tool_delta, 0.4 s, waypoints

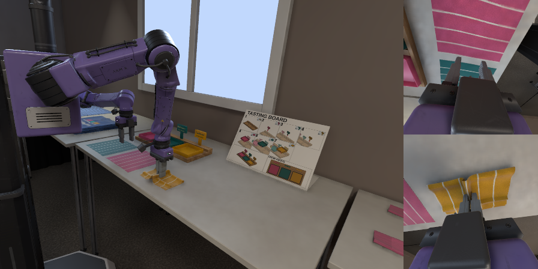R -140 449 867, 0 100 0, 75 0 -66, 8. L -361 390 1104, 0 100 0, -67 0 -74, 44. Base. Camera 473, 2 29 96, 100 -8 0

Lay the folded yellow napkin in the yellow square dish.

R527491383500500451499 L500500500 B500500500
